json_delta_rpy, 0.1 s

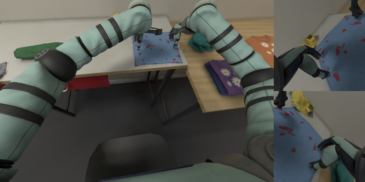R 637 -280 882, 2 0 -100, 100 -3 2, 54, tips 12 6 105, 18 73 106, 3 73 105. L 639 -90 884, 1 0 -100, -100 3 -1, 54, tips 13 -6 105, 18 -73 105, 4 -73 106. Base. Head -8 50. Camera 192 -13 1244, 43 -9 -90, -13 -99 3

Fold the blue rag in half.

{"left": {"position": {"x": -0.4, "y": 0.9, "z": -0.8}}}
